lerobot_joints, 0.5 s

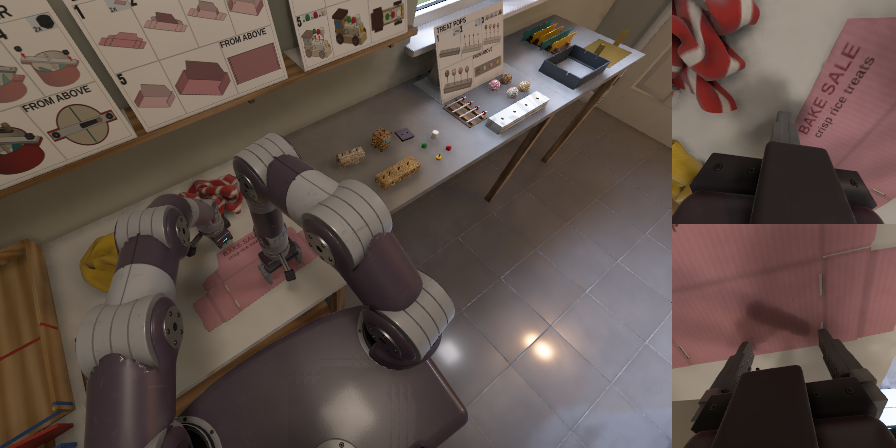R joints -16 50 33 88 0 8 7, 406 -92 26, 0 0 -100, 15 -99 0, 94. L joints -18 77 8 59 -13 25 -41, 591 37 28, 22 3 -97, -92 -32 -22, 0. Torso joints 805. Base. Camera 4 -36 867, 46 -27 -84, -51 -86 0
{"right_j1.pos": -15.7, "right_j2.pos": 50.1, "right_j3.pos": 33.5, "right_j4.pos": 88.2, "right_j5.pos": -0.4, "right_j6.pos": 7.8, "right_j7.pos": 7.3, "right_grip.pos": 100, "left_j1.pos": -18.3, "left_j2.pos": 76.7, "left_j3.pos": 8.2, "left_j4.pos": 58.6, "left_j5.pos": -13.4, "left_j6.pos": 25.3, "left_j7.pos": -41.2, "left_grip.pos": 0, "t1.pos": 805.0, "forward.pos": 0.0, "left.pos": 0.0, "turn_left.pos": 0.0}

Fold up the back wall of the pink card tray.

{"right_j1.pos": -15.8, "right_j2.pos": 52.9, "right_j3.pos": 33.4, "right_j4.pos": 86.0, "right_j5.pos": -0.4, "right_j6.pos": 7.4, "right_j7.pos": 7.5, "right_grip.pos": 100, "left_j1.pos": -18.5, "left_j2.pos": 78.6, "left_j3.pos": 8.5, "left_j4.pos": 57.3, "left_j5.pos": -14.0, "left_j6.pos": 24.5, "left_j7.pos": -40.4, "left_grip.pos": 0, "t1.pos": 805.0, "forward.pos": 0.0, "left.pos": -0.1, "turn_left.pos": 0.0}
